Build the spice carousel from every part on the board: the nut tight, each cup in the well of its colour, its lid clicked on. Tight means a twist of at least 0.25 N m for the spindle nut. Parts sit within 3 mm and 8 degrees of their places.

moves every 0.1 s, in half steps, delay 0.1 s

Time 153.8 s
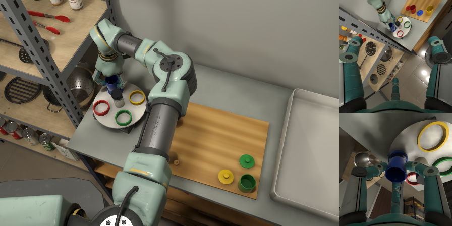C558 R442705412487599510488508401043t500472646i527515646m474515646e499633357 L384628347548573548564508424142t500582647i571459647m429459647e299625323

hold
Ri490496497m508493497
hold
hold
R503498494
R505496495i492495497m510495497
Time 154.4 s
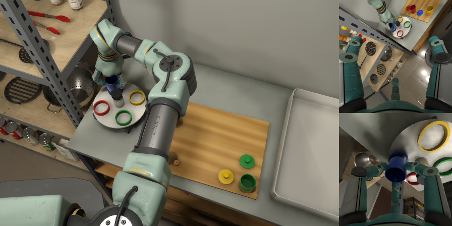C558 R442706413487599510488509401043t500472646i526516646m473514646e499633357 L384628347548573548564508424142t500582647i571459647m429459647e299625323

hold
R505496497
hold
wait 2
R502500498500500502500
R502504500498500502500
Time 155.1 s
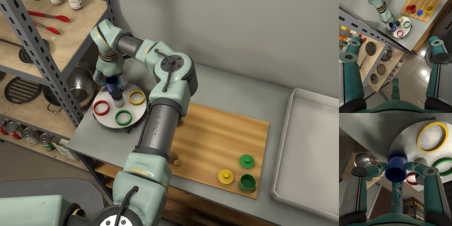C558 R443706412487599510488509401043t500472646i526516646m474515646e500633357 L384628347548573548564508424142t500582647i571459647m429459647e299625323

R504508503497500504500
R502512500
R502512498
R500512498t500506498i492494496m510495496
R500512498
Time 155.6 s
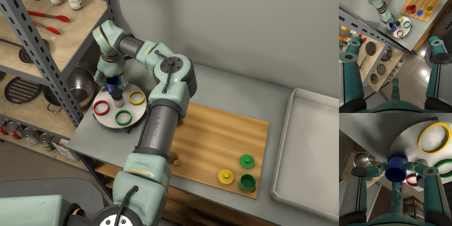C558 R443708413485598509488507401043t500472646i526516646m474515646e499635357 L384628347548573548564508424142t500582647i571459647m429459647e299625322

R501512496
R503514496
R503514496
R503512496i490496497m508495497
R501508496
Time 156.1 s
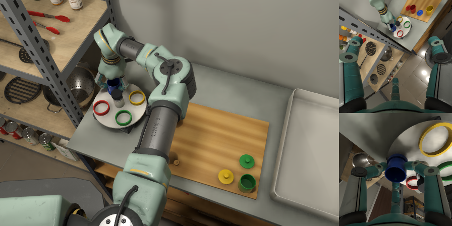C558 R443711413485598509488507401043t500472646i527515646m475515646e499637357 L384628347548573548564508424142t500582647i571459647m429459647e299625322

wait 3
R500500498t500504499i494497498m506496498
Rt500501500i498499500m502499500
R500496498t500499500i501500500m499500500
R501492496t500498500i502501500m498501500
R501480496t500497500i503502500m497502500
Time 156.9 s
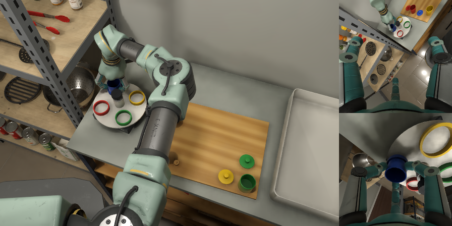C558 R443711413485598509488507401045t500471646i527516646m474516646e499637357 L384628347548573548564508424142t500582647i571459647m429459647e299625323

R503464496t500495500i504502500m496502500
R505434493504500499500t500490500i507504500m493504500
R511412484509498498500
R523414464521496494500
R533434441534496492500i501501500
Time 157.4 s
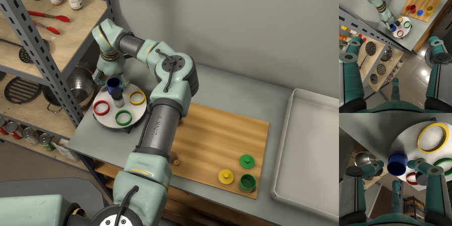C558 R443703412485598511488509401062t500461646i534519646m467519646e501632356 L383628347548573548564508424142t500582647i571459647m429459647e299625323

R542454426544496492500
R554468406548494491500m499500500
R566482386551490487500
R576496365539486485500e596480442
R581508356519482483500e586480443
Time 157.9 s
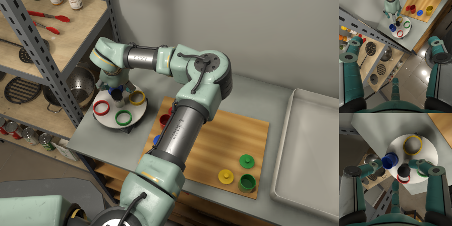C558 R452694399492592538493537407065t500459646i535520646m465520646e520624348 L384628347548573548564508424142t500582647i571459647m429459647e299625322

R586514353495480483500
R588522353477478480500
R590528356457478482500
R588532362438478484500i500500501
R583536369431482489500
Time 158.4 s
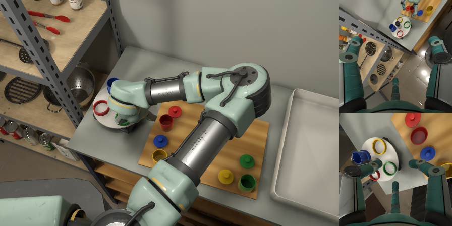C558 R469697371497593537510537408065t500459646i535520646m465520646e537621336 L384628347548573548564508424142t500582647i571459647m429459647e299625322

R575540378438484495500
R560544397456488498500e542516457
R542548426474490499500
R524540456
hold
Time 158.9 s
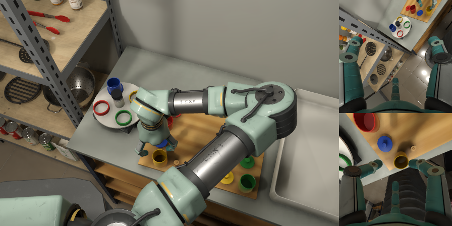C558 R484706348500600502521502402066t500459646i535520647m465520646e547623326 L384628347548573548564508424142t500582647i571459647m429459647e299625322

hold
hold
hold
hold
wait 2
R498498500
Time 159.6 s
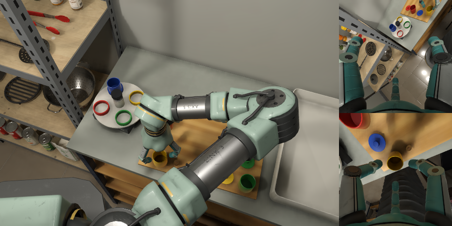C558 R485709345500600499522499403066t500459646i535520647m465520646e547624325 L384628347548573548564508424142t500582647i571459647m429459647e298625322

hold
hold
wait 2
R498512498
R498528498
R500548498
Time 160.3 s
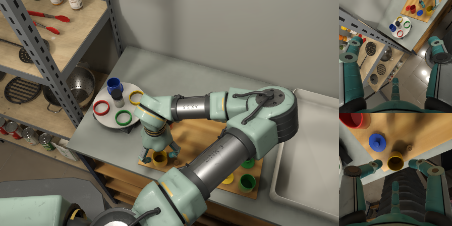C558 R485710346500600500522499403066t500459646i535520647m465520646e547625326 L384628347548573548564508424142t500582647i571459647m429459647e298625322

R500558498
R500556498
R501544496
R501528496
hold
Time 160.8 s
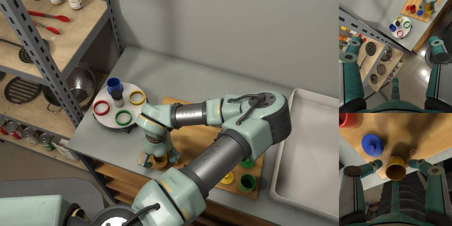C558 R485721346500600499522499403066t500459646i535520647m465520646e546631328 L384628347548573548564508424142t500582647i571459647m429459647e298625322

hold
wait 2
Rt500504501i496498500m503498501
Rt500511501i489494500m510495501
Rt500512500i489494500m510494500
Rt500503499i497498499m503498499
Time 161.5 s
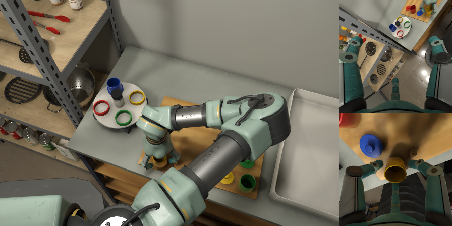C558 R485722345500600499522499403058t500464647i532518647m467519647e546632328 L384628347548573548564508424142t500582647i571459647m429459647e298625322

Rt500506498i493495498m508496498
Rt500509497i489494496m511494496
R498494498
R498482498
R498466502500498500500
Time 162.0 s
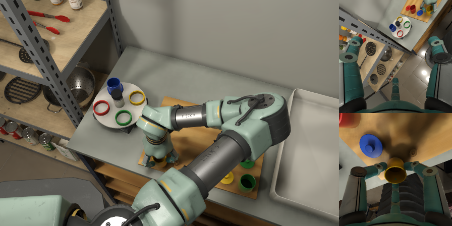C558 R485722345500600499522499403043t500471646i525514646m474515646e546632328 L384628347548573548564508424142t500582647i571459647m429459647e298625322

R493444517e492462509 Le500504500
R485426540500494500500
R471424570500492500500
R460430596500488500500
R453442613500486500500
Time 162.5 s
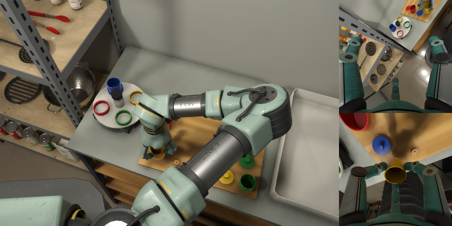C558 R483712351500600500525500403043t500471646i525515646m474515646e544625329 L384628347548573548564508424142t500582647i571459647m429459647e299625322

R449454625500486500500
R448462629500484500500
R446468630502484500500
R448474631502484500500
R448480629502486500500
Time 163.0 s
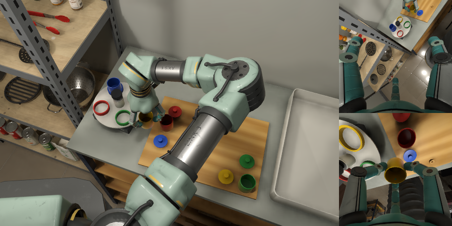C558 R474703375500600499534499406043t500471646i525515646m474515646e530619341 L384628347548573548564508424142t500582647i571459647m429459647e299625322

R449492625502488500500
R453504613502490500500
R466520583
R481532549502496500500
R492526521
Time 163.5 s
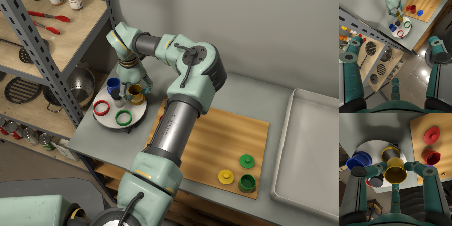C558 R464702399500600499542499409043t500471646i525515646m474515646e512621352 L384628347548573548564508424142t500582647i571459647m429459647e299625322

R499516506
hold
hold
hold
hold
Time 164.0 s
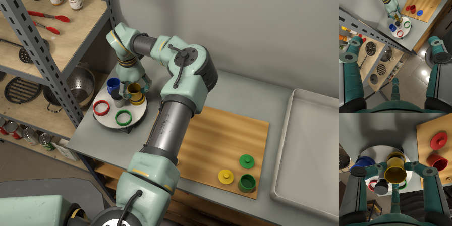C558 R463706402500600500543500410043t500471646i525515646m474515646e509624354 L384628347548573548564508424142t500582647i571459647m429459647e299625322

R502500498
R504504499
R507508497498500500500
R507510497
R505512497
R502512498
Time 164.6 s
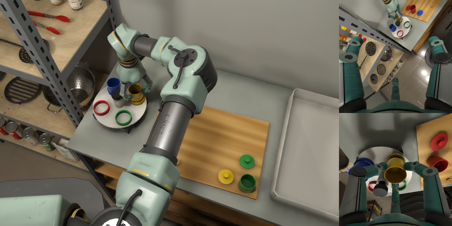C558 R463708402500600499543499410043t500471646i525515646m474515646e509625354 L384628347548573548564508424142t500582647i571459647m429459647e299625322

R500512498
R500512498
R501512496
R501514496
R501512496
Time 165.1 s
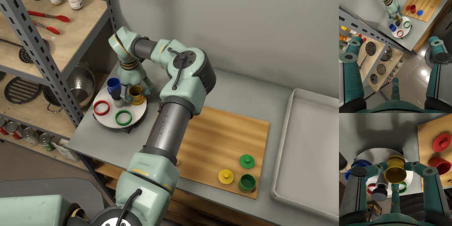C558 R463711402500600499543499410043t500471646i525515646m474515646e508627354 L384628347548573548564508424142t500582647i571459647m429459647e299625322

R500510498
hold
hold
R500498498
hold
hold
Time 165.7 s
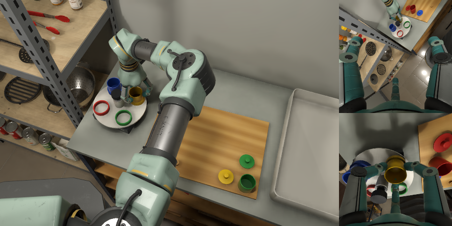C558 R463712402500600499543499410043t500471646i525515646m474515646e508628354 L384628347548573548564508424142t500582647i571459647m429459647e299625322

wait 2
R503498496
Rt500504499i494496498m506496498
Rt500501500i499499500m502499500
R502496498t500499500i501501500m499501500
R502494498t500498500i502501500m498501500
R502488498t500497500i503502500m497502500
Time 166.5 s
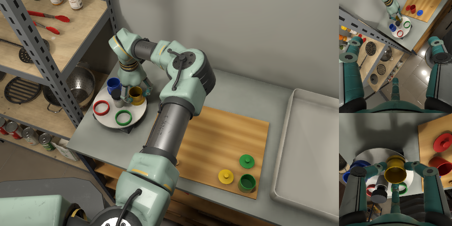C558 R463712402500600499543499410046t500470646i526515646m473516646e508628354 L384628347548573548564508424142t500582647i571459647m429459647e299625322

R501474496502498500500t500495500i505503500m496503500
R508458491506490501500t500491500i508504500m493504500
R525440474513470504500i507504500
R549434454523448506500t500495500
R569448435531430506500
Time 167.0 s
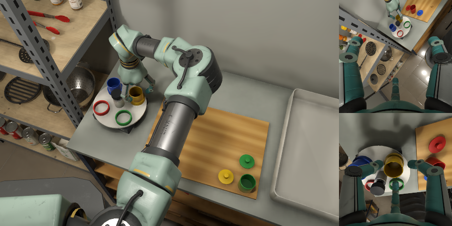C558 R465705401499600503550503414063t500461646i534520646m466520646e512624353 L383628347548573548564508424142t500582647i571459647m429459647e299625322

R581470423538418505500
R586492420542414502500
R586508418545414498500
R585524416546416494500
R578536421542424491500
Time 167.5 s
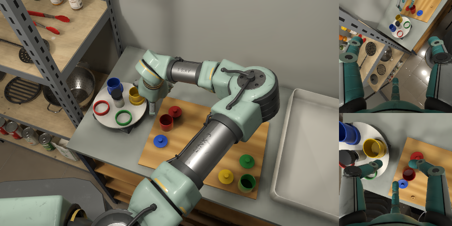C558 R481701387490596527587522457066t500460646i535521646m465520646e538620335 L384628347548573548564508424142t500582647i571459647m429459647e298625322

R558544438532442492500
R536546458522462492500
R516532479
R506518491
R501504496502498500500
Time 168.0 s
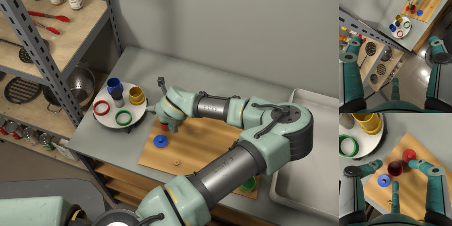C558 R491709378483590540597522491066t500460646i535521646m465520646e553627318 L384628347548573548564508424142t500582647i571459647m429459647e298625322

hold
hold
hold
R498512498
R496528497
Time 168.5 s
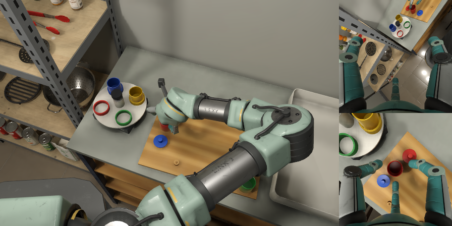C558 R491710378483590541597522492066t500460646i535521646m465520646e554627317 L384628347548573548564508424142t500582647i571459647m429459647e299625322

R496546497
R498556498e486528520
R498554498e486524520
R499544496
R498526498
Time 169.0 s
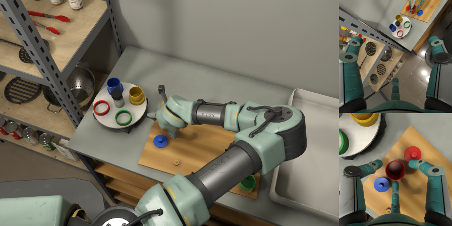C558 R491719378483590540597522492066t500460646i535521646m465520646e552631319 L384628347548573548564508424142t500582647i571459647m429459647e299625322

hold
hold
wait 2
Rt500508500i493496500m507496500
Rt500512500i490494500m510494500
Rt500511500i490494500m510494500
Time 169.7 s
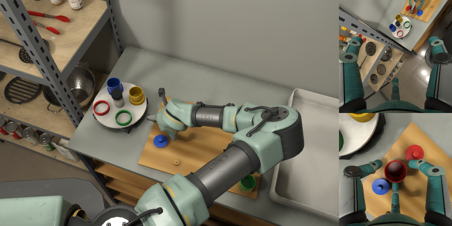C558 R491722378483590541597522492063t500461646i534520646m466520646e551633320 L384628347548573548564508424142t500582647i571459647m429459647e299625322

Rt500502499i497498499m504498499
Rt500504498i493496497m507496497
Rt500507497i490494496m509495496
R500490498t500507498i491495497m508495497
R500478498
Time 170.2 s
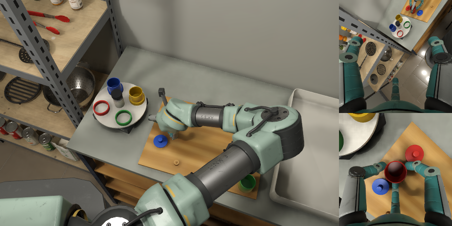C558 R491722378483590541597522492046t500469646i527516646m473515646e551633320 L384628347548573548564508424142t500582647i571459647m429459647e299625322

R496452499500498498500i492495498m508496498
R492424499500496498500i492494498
R477400502498494498500
R458386507498490498500e485438518
R435386512498488498500e469432537
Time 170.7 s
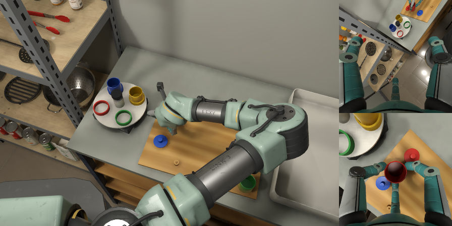C558 R490712378483590540597522493046t500469646i527516646m473515646e552628319 L384628347548573548564508424142t500582647i571459647m429459647e299625322

R411396518496484497500
R394414521496484497500
R382430525496482497500
R373444527496482497500
R369456527496482497500
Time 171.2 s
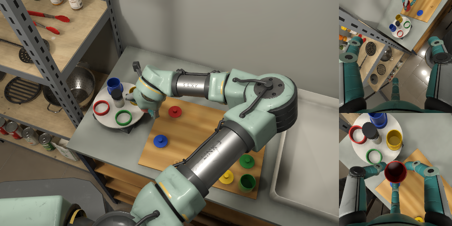C558 R473693382480591537598520503046t500469646i527516646m473515646e543616329 L384628347548573548564508424142t500582647i571459647m429459647e299625322

R365466528496482499500e389470583
R363478528496482499500
R367498528498484500500
R371524525498486500500
R397556520498488500500
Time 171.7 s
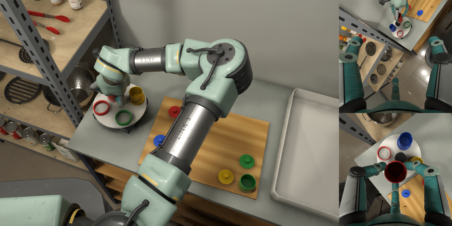C558 R446688388478592532597519514046t500469646i527516646m474515646e522610345 L384628347548573548564508424142t500582647i571459647m429459647e299625322

R430584514
R464592506500494500500
R488582500
R498556498
R503530496
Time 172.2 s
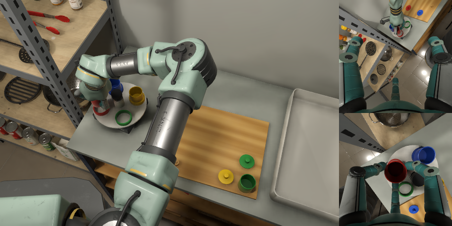C558 R432702391477593529596518519046t500469646i527516646m474515646e508620354 L383628347548573548564508424142t500582647i571459647m429459647e298625322

hold
R500502498
Ri492493497
hold
hold
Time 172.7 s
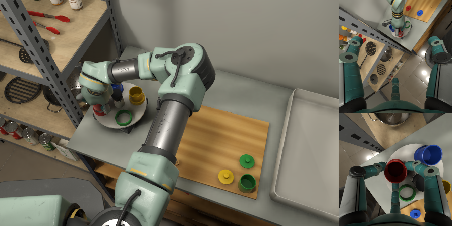C558 R432706391476593529596518520046t500469646i527515646m474515646e508623354 L384628347548573548564508424142t500582647i571459647m429459647e298625322

R503500496502500502500
R505504497
R505508497501500504500
R505510497
R503512496
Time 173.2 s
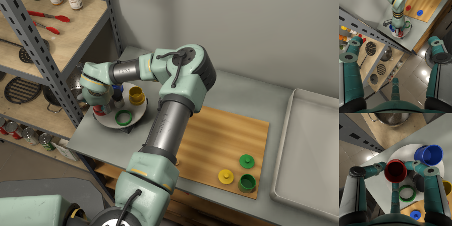C558 R432707391475592530596519520046t500469646i527515646m474515646e508624354 L384628347548573548564508424142t500582647i571459647m429459647e298625322

R501512496
R500512498
R500514498
R500514498
R500514498
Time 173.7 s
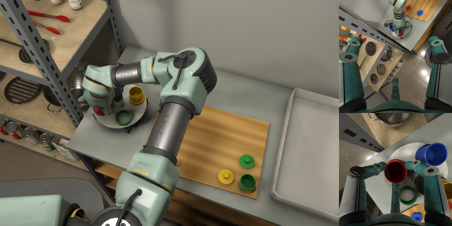C558 R432710391475592530596520520046t500469646i527515646m474515646e509627354 L384628347548573548564508424142t500582647i571459647m429459647e298625322

R500512498
hold
Rt500506499i491497498m507496498
Rm507496498
Rt500506499i491497497
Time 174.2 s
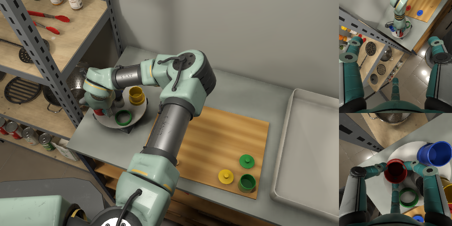C558 R432712391475592530596520520040t500472645i526512646m476513645e508628354 L384628347548573548564508424142t500582647i571459647m429459647e298625322

Ri491496497m507496498
Rt500506498
R500498498m508497498
Rm508497498
hold
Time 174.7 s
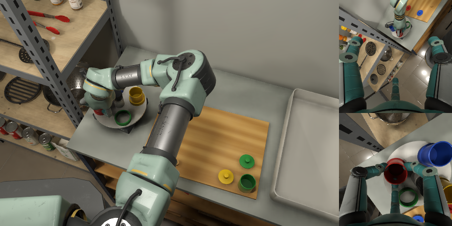C558 R432712391475592530596520520038t500474645i524514646m477512645e508628354 L384628347548573548564508424142t500582647i571459647m429459647e298625322

Ri491495497
hold
hold
R502496500t500503499i496498498m504498499
Rt500500499i501500500m500501500
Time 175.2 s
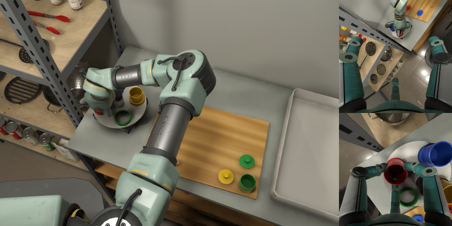C558 R432712391475592530596520520037t500474645i524514646m477512645e508628354 L384628347548573548564508424142t500582647i571459647m429459647e298625322

R502492498t500497500i502501500m498501500
R500488498t500495500i504502500m496503500
R500476498t500487501i510506500m489507501
R503460496t500488501i510506500m488508501
R519432487500504498500i507504501m492505501
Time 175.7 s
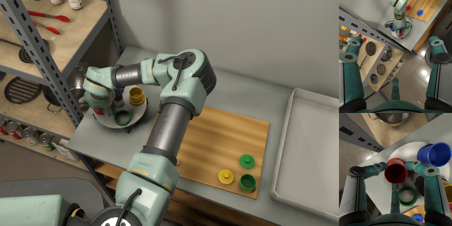C558 R432711391475592530596520520049t500468645i529516646m472515645e509627354 L384628347548573548564508424142t500582647i571459647m429459647e298625322

R539412475503510496500t500497501
R580416452507518493500
R617438428512524490500
R644464413515532486500
R655484407513536484500
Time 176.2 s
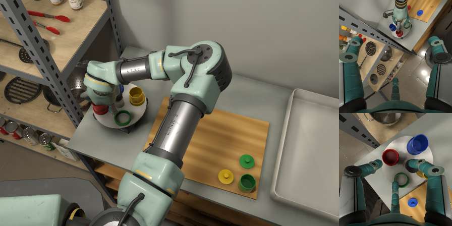C558 R442697386480592535598517513066t500459647i536521647m464520646e518617349 L383628347548573548564508424142t500582647i571459647m429459647e298625322

R660496405501540484500e595482428
R662504406488542486500e594486420
R661508408474542489500
R661510408467544494500e610514388
R661510408464544497500e616532369
